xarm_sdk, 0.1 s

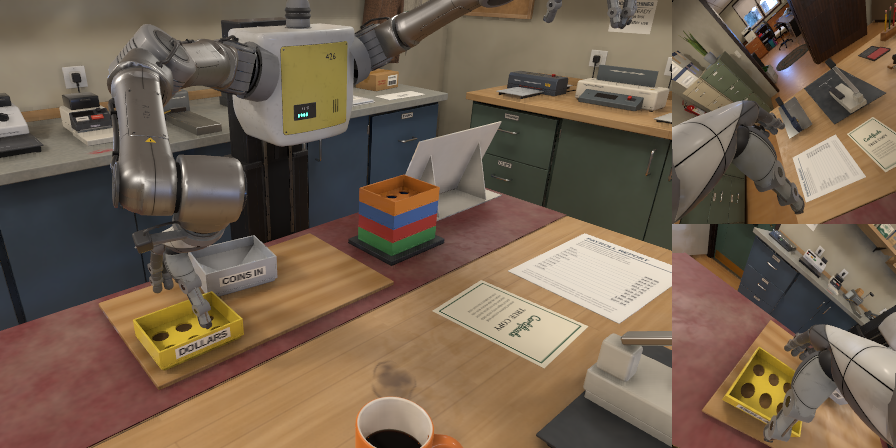R 549 -614 78, 1 0 -100, -100 5 -1, 104, tips 8 -14 131, 25 117 133, 7 117 133, -11 117 129. L 750 61 454, 0 0 -100, -100 0 0, 104, tips 9 10 133, 25 -112 135, 6 -113 135, -11 -113 131. Camera 1186 -882 505, -68 61 -42, 67 75 1
right.set_servo_cartesian([548.6, -614.4, 77.6, -179.5, 0.2, -93.0])
right.set_gripper_position(850)
right.move_thumb(8.4, -13.7, 130.7)
right.move_index(25.0, 116.6, 132.6)
right.move_middle(6.9, 117.0, 133.3)
right.move_ring(-11.4, 117.1, 129.4)
left.set_servo_cartesian([749.5, 61.0, 453.7, 179.9, 0.1, -90.0])
left.set_gripper_position(850)
left.move_thumb(8.8, 9.9, 133.1)
left.move_index(24.9, -112.5, 134.8)
left.move_middle(6.5, -112.6, 135.3)
left.move_ring(-11.4, -113.2, 131.3)

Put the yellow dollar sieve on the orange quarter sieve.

right.set_servo_cartesian([546.4, -613.9, 67.1, -179.9, -0.1, -92.5])
right.move_thumb(8.3, -14.2, 130.6)
right.move_index(24.9, 117.0, 132.7)
right.move_middle(6.9, 117.1, 133.3)
right.move_ring(-11.3, 117.2, 129.4)
left.set_servo_cartesian([749.6, 60.9, 453.6, 179.9, 0.1, -90.0])
